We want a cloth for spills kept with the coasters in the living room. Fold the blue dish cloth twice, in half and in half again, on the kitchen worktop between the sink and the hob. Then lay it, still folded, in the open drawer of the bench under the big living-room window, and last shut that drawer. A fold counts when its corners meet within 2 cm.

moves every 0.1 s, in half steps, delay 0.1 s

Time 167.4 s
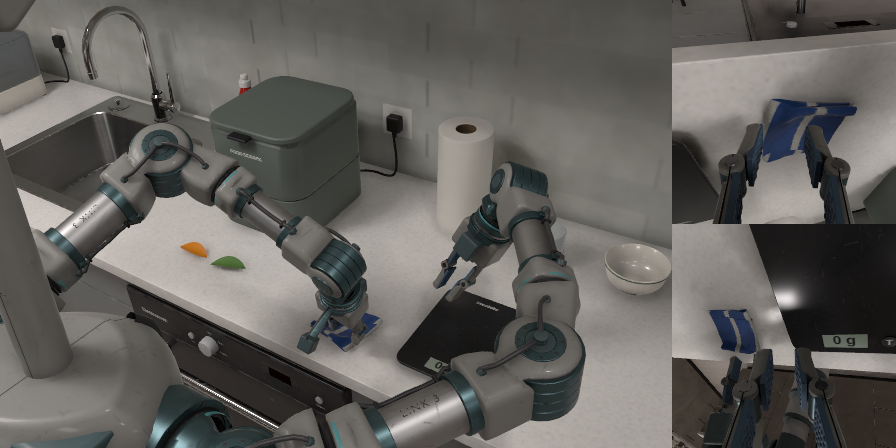C534 R538687467458590510556534424019e549646383 L493709470499593536422477558036e426629483

R516488467488532489500 L507494507488498506500
R516488464490532490500 L507494510486498505500
R518488461490532490500 L505496511486496505500
R518486458490532490500 L504496508486496505500
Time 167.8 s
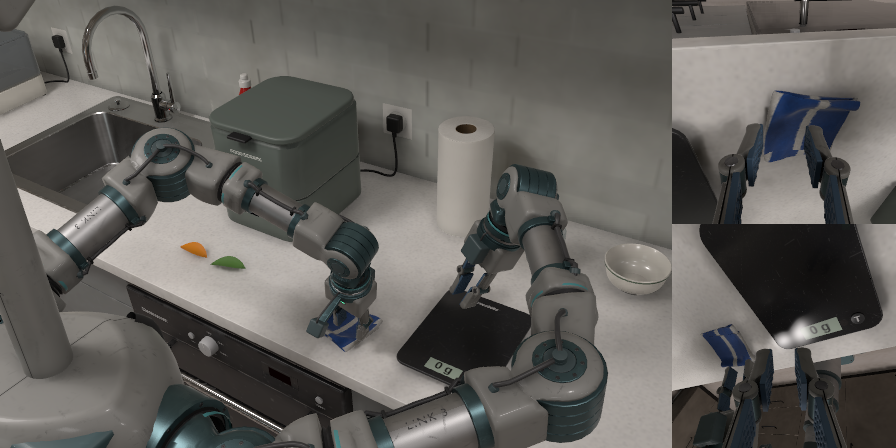C534 R542685459468594512537524410019e551644374 L495709472494596527421479558036e426632484

R519486457490532493500 L504496505486498505500
R519484457490532493500e503484465 L504498505486498505500
R519486457490532490500 L503498507488498503500
R516486457490532490500 L503498507488498503500
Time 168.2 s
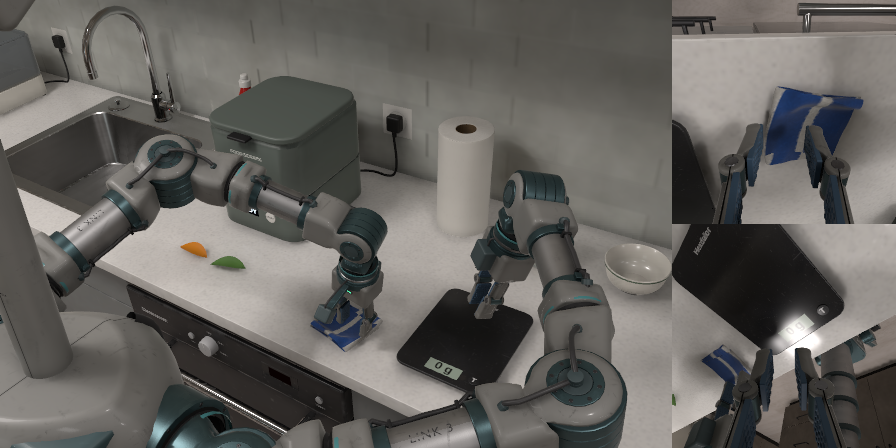C534 R547683450477597512515516402019e552641364 L496709474490598516421482559036e426635485

R517486456489532492500 L503498507486498505500
R519486457489532492500 L503498507486500505500
R519486457490532490500 L504498508486500505500
R517486456490532490500 L504498508486498505500
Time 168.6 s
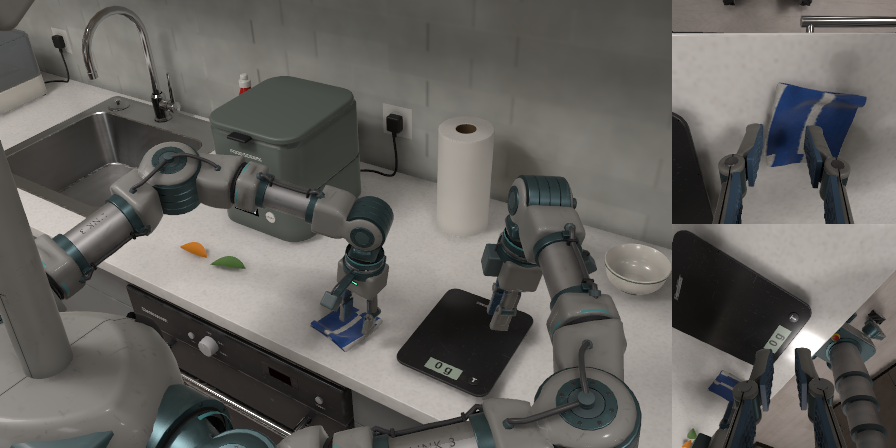C534 R552681441487599509492508401019e552640357 L498709475486599506421485560036e427639485

R517486456490532490500 L503500507488498503500
R517486456489532492500 L504500508488498503500e515514489
R519486457489532492500 L503500510486498505500
R518486458490532490500e497490480 L504498508488498506500
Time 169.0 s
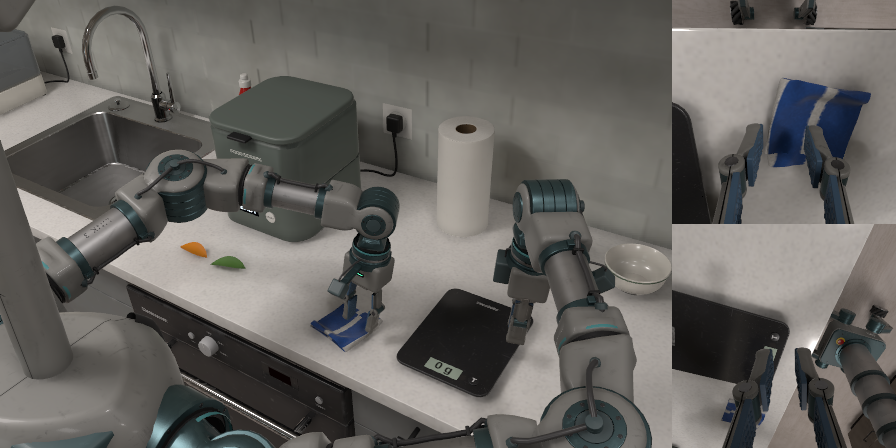C534 R557678431495600504468502405019e552639351 L499709477482598496421488560036e429642484

R513488465491526491500 L503498507490498503500
R509490474494518495500 L500498503493498503500
R502494487 L496498502497500500500
R498496496498502499500
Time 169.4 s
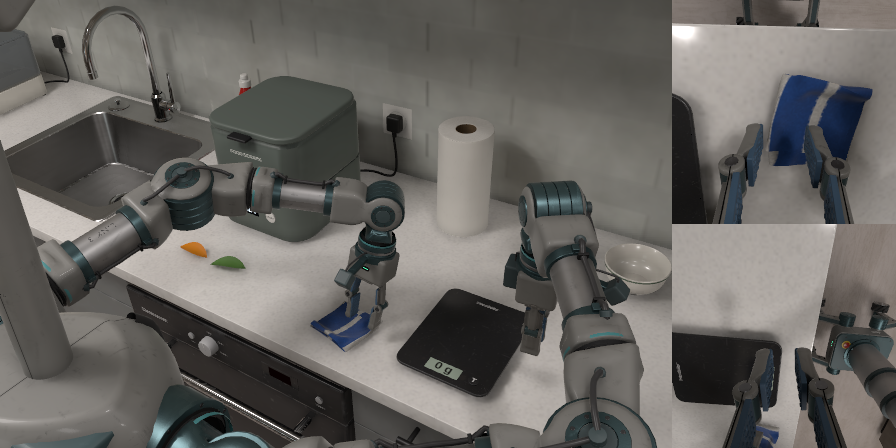C534 R560677426499600500455500411019e551638348 L500710478480597490421490560036e431645483

hold
hold
L497502498503504502495
L498510496505510506500
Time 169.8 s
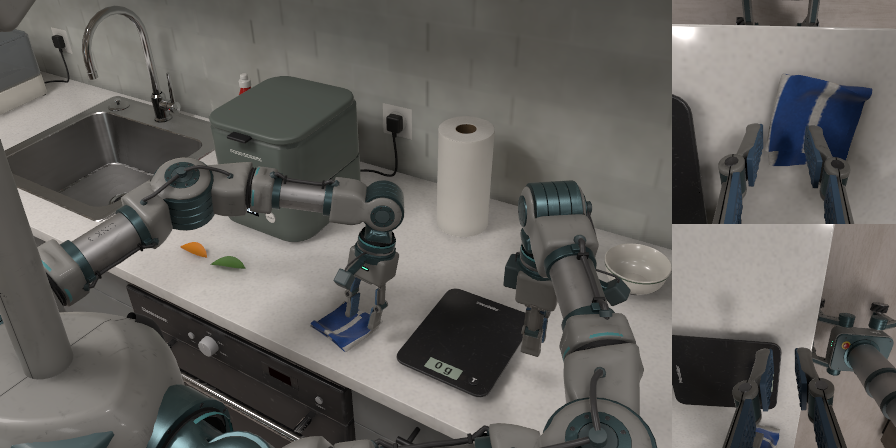C534 R559677426499600500455500411019e551638348 L500710478479597491422489561036e431645483

L500516493507516510500
L499518492511520513500
L497520493510516510500
L496522495506508505500
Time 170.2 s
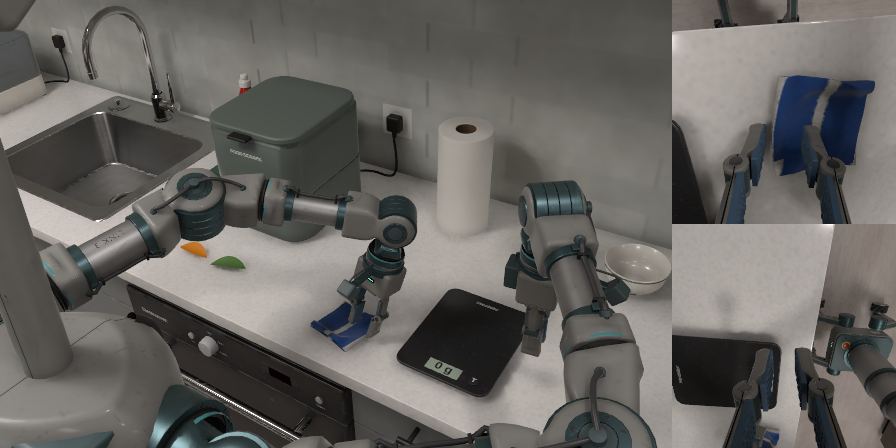C534 R560677426499600500455500411019e551638348 L501714477471596500431479569031e437647477

L494518498
L494512501
hold
L494506501502500501500
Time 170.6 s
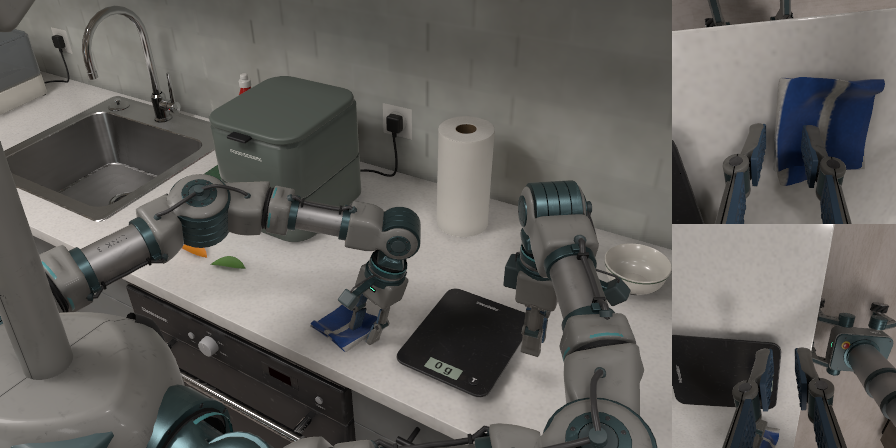C534 R559677425499600500455500411019e551638348 L501717477471596502432478570031e437649477

hold
hold
L494504501500500500469
hold
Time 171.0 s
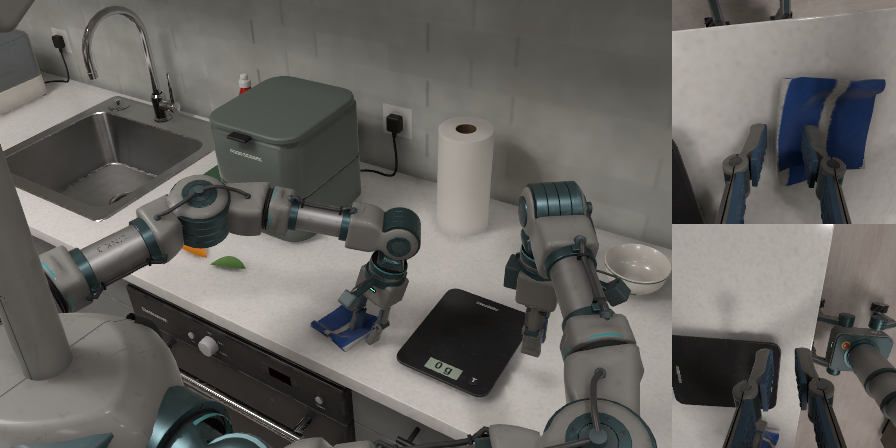C534 R559677425499600500455500411019e551638348 L501717477471596502432478570027e437649477

hold
L494502501
hold
hold
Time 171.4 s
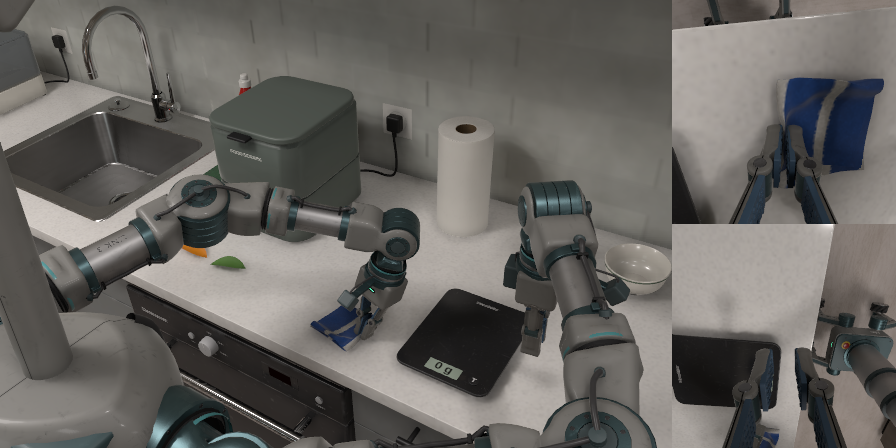C534 R559677426499600500455500411019e551638348 L500717477470595502432477570003e437649477

hold
hold
L496496499500500500500
L496490499
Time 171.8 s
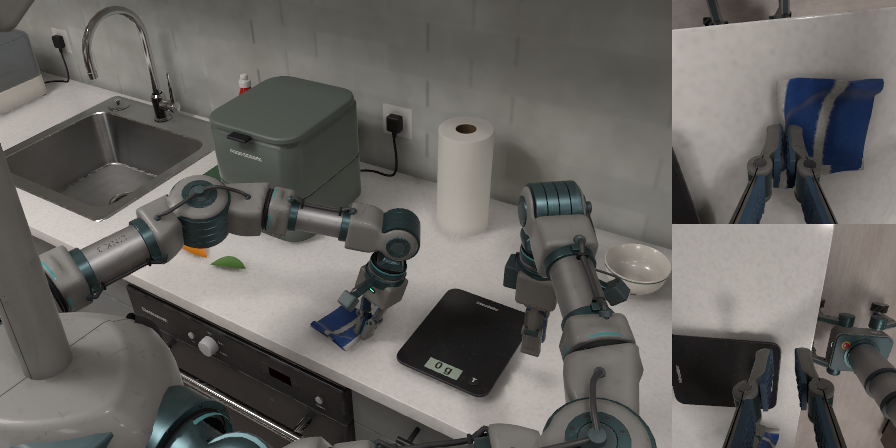C534 R559677426499600500455500411019e551638348 L500717477470595502432477570003e437649477

L496482502
L494476501
L493478500
L493484500
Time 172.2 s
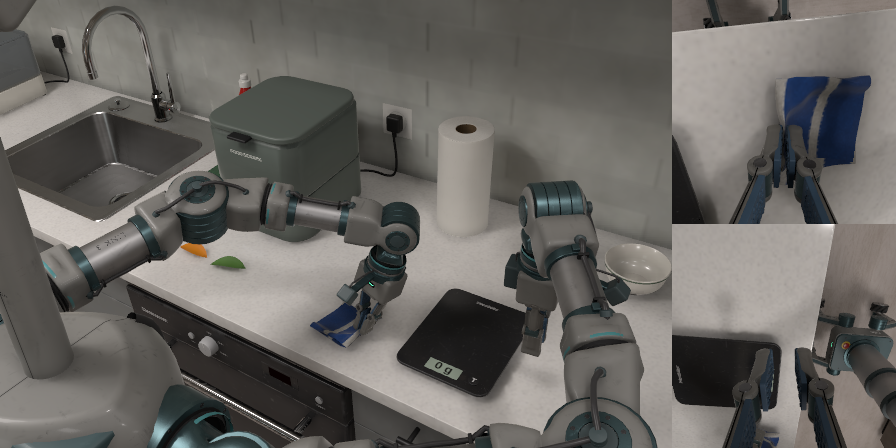C534 R559677426499600500455500411019e551638348 L500714477470595502432477570003e437647478

L496490499
L497494500
hold
hold
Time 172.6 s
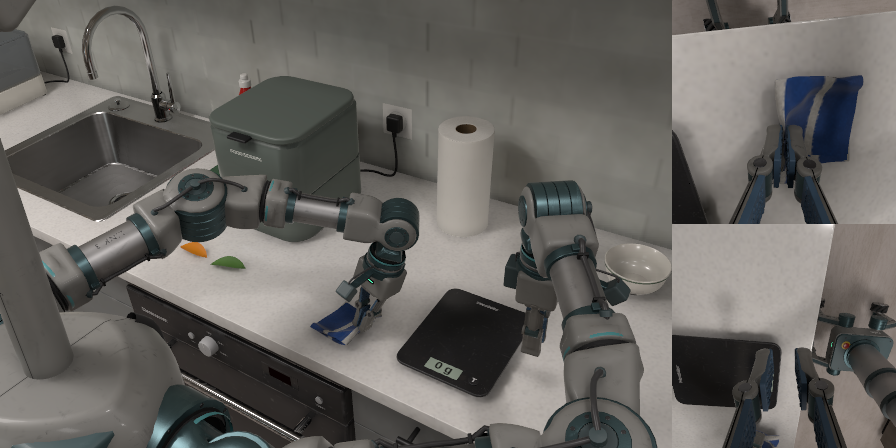C534 R559677426499600500455500411019e551638348 L500713478470595502432477570003e436646478

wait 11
L497502498
L497506498502500501500
L498512496
L498514496502500501500
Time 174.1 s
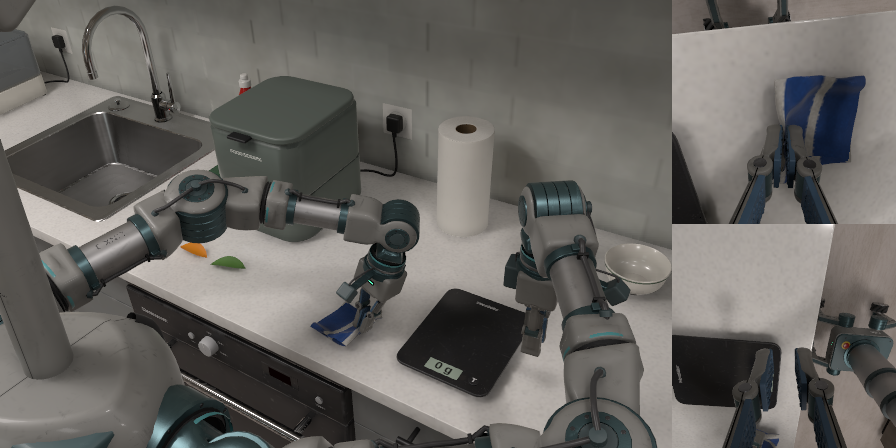C534 R559677426499600500455500411019e551638348 L500714478469595503432476569003e437648477

L498512496502500501500
L498508499
hold
L496500499
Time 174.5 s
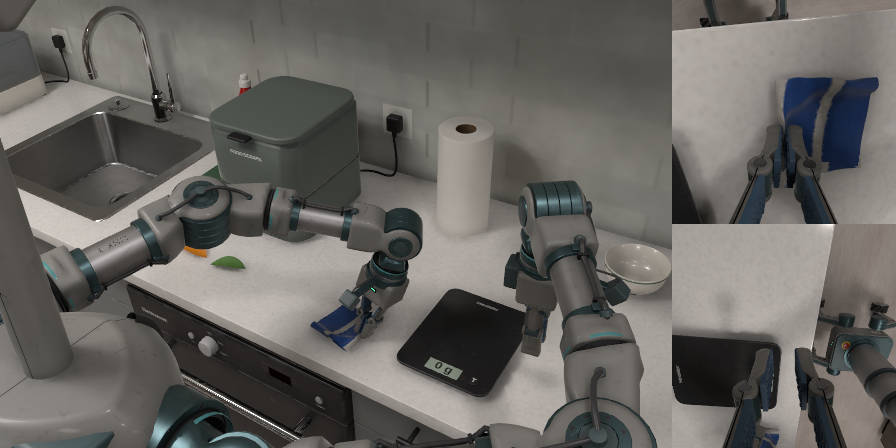C534 R559677426499600500455500411019e551638348 L501717477469595503432475569003e438649476

hold
hold
L496496499505500504523
L496494499507500507500
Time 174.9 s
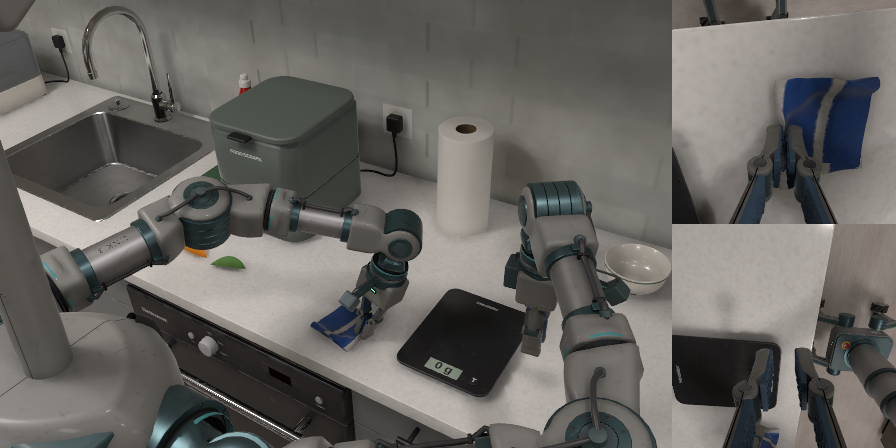C534 R559677426499600500455500411019e551638348 L500717477468595504432475569003e439649476

L496492499505500506500
L496494499
hold
hold
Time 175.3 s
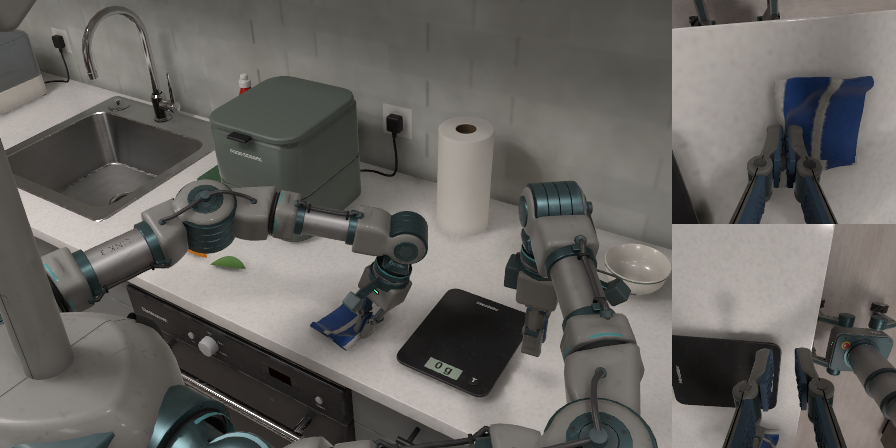C534 R560677426499600500455500411019e551638348 L500716477465593507433470568003e440649474

hold
hold
hold
hold
L496496499498500496500e501498498
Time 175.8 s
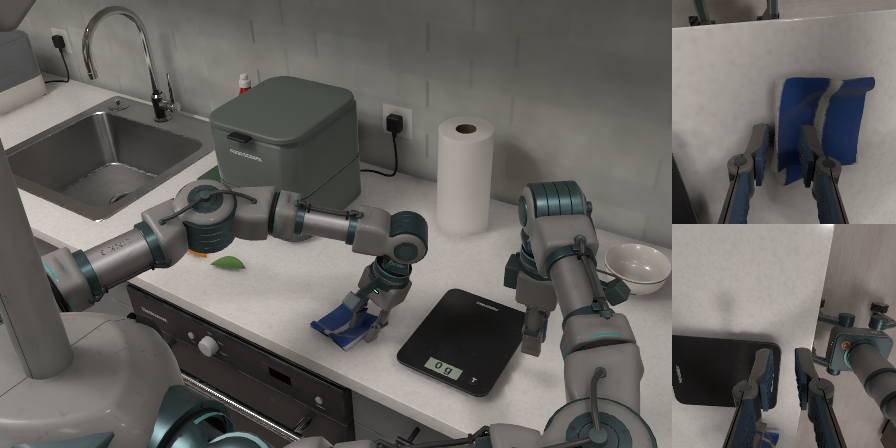C534 R559677426499600500455500411019e551638348 L500716477465593507433470568026e440649474

L493496500493500493500e494492508
L493498500490500490500
L493500500488500486500
L494500501486500485500
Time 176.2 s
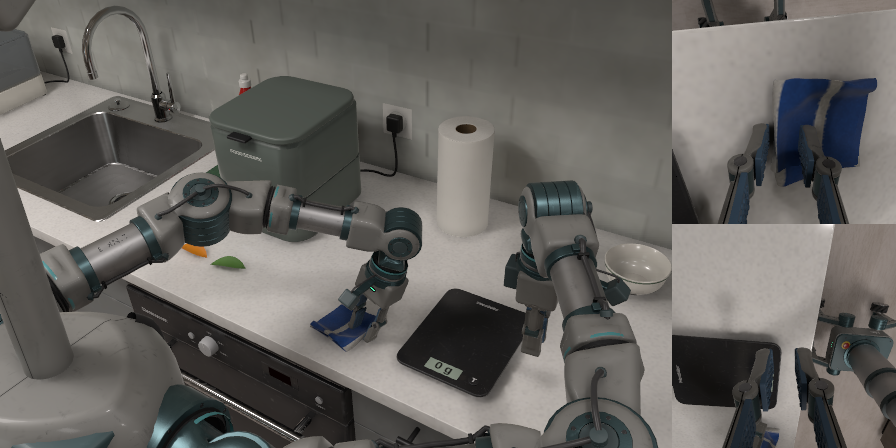C534 R559677426499600500455500411019e551638348 L500717477470595502432478570026e436647479

L494498501485500487500
L493498500488500489500
L494498501493500493500
L496498499496500495500
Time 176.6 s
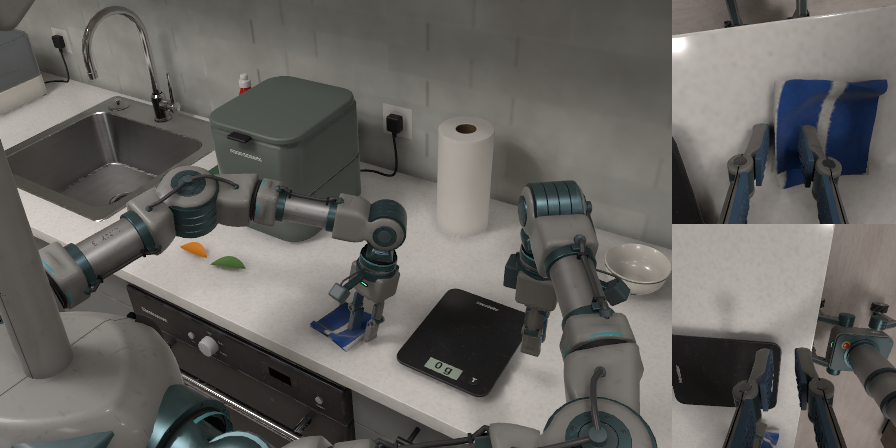C534 R559677426499600500455500411019e551638348 L499717478479598493430490571026e431648484

hold
L497496498
hold
hold
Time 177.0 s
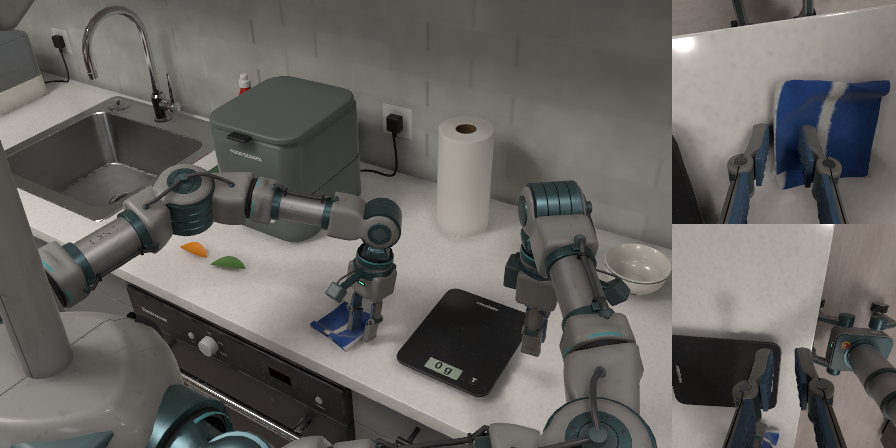C534 R559677426499600500455500411019e551638348 L499717478481598492430492571026e430648484

hold
L496498499
L496500499
hold
L496500499
L496502499
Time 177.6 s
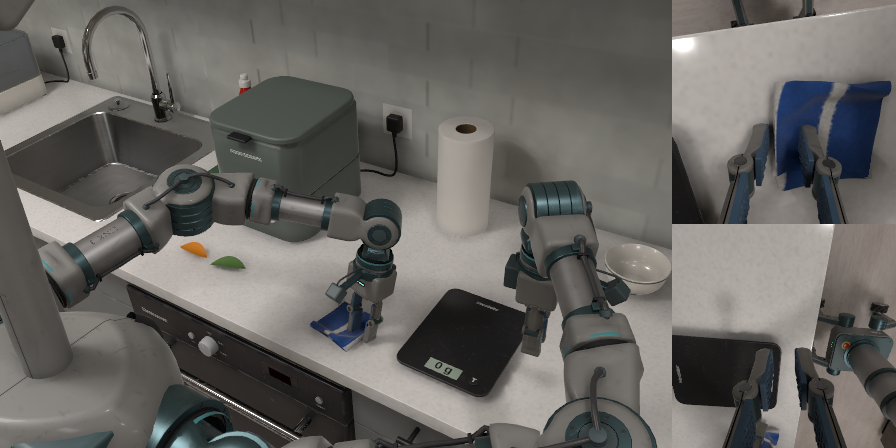C534 R559677426499600500455500411019e551638348 L499717478481598492430492571026e430648484

L496502499
L496502499
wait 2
L496502499499500502487
hold
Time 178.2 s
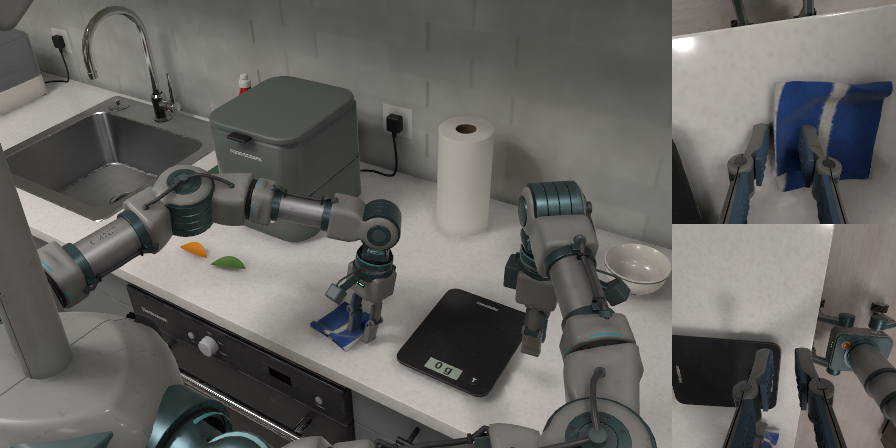C534 R559677426499600500455500411019e551638348 L499718478481598492430492571026e430648484

hold
L497502498500500500497
L497502498
hold
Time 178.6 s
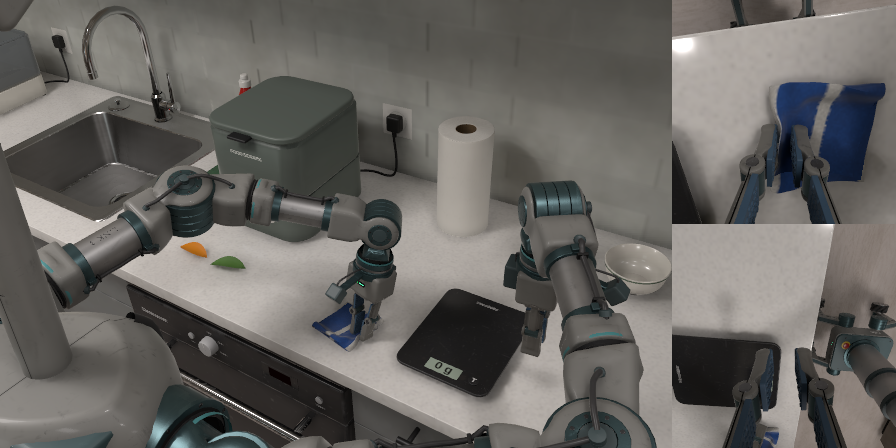C534 R559677426499600500455500411019e551638348 L499718477480598492430492571012e431649484

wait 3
L496502499498500499494
L496502499498500499494
L497502498500500500495
hold
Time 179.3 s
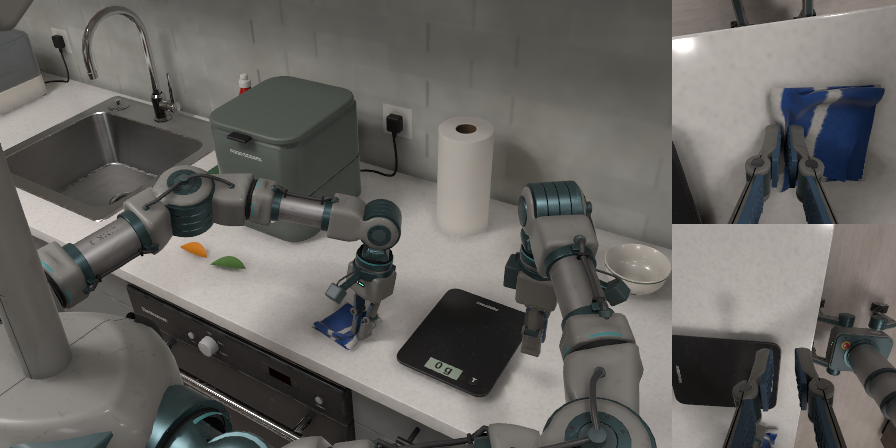C534 R559677426499600500455500411019e551638348 L499718478481598492430492571004e430649484

hold
hold
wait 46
L496498499498500499526
L496496499
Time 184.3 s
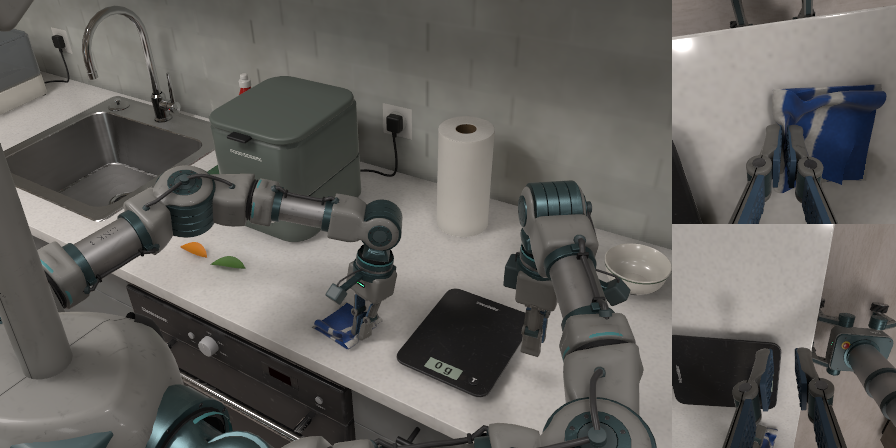C534 R559677426499600500455500411019e551638348 L499718477481598492430492571008e430648484

L496494499500500500500
L496490499
L498486499
L498484499
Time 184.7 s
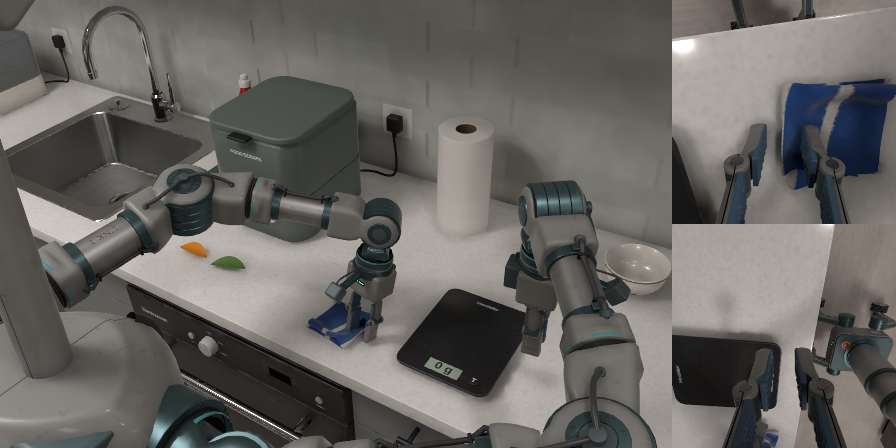C534 R559677426499600500455500411019e551638348 L499716478480598492430492571030e430648484

L496480499
L496476499
L496472499
L497472498
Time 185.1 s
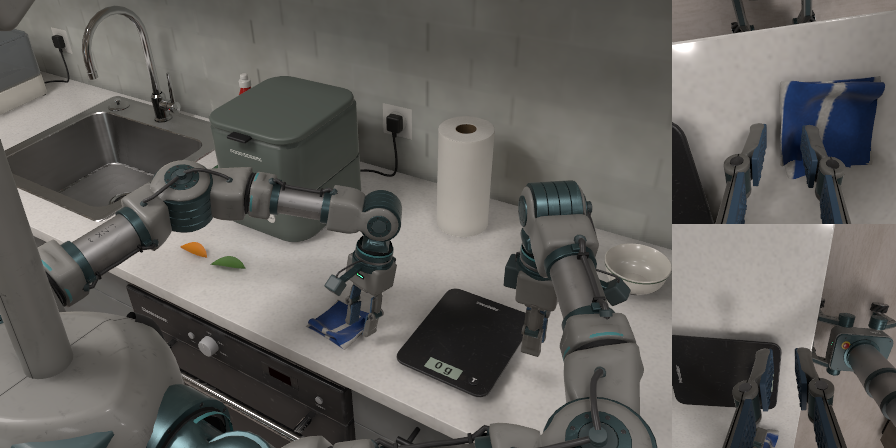C534 R559677426499600500455500411019e551638348 L499712478480598492430492571030e430646484

L496476499
L496482499
L497488500
hold
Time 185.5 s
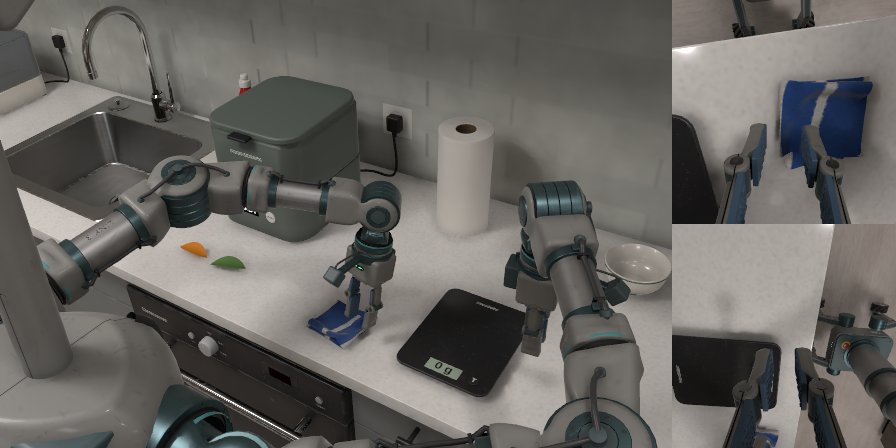C534 R559677426499600500455500411019e551638348 L499708478480598492430492571030e430644484

hold
hold
L495498504504496495492
L495500511509490491500
L494500518511484488500
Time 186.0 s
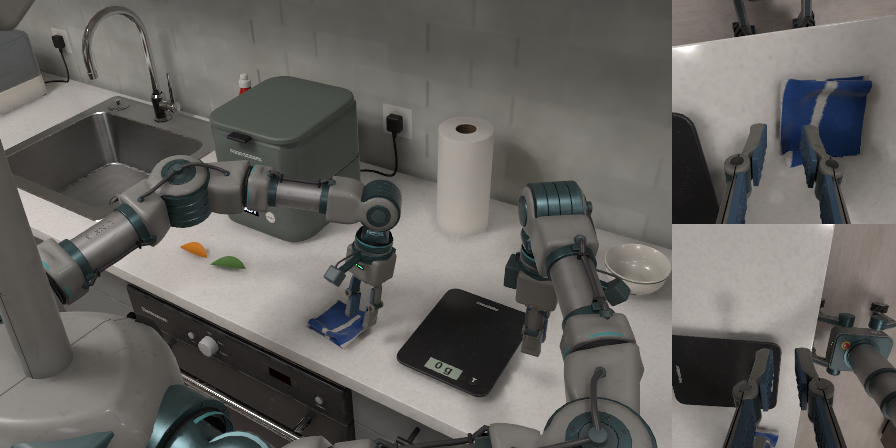C534 R560677426499600500455500411019e551638348 L499708478483598493429492570022e428643486

L494498523513478485500e482486514
L494498523516476484500e478482514
L495498521516478484500e482486512
L496500519516478484500e484486508
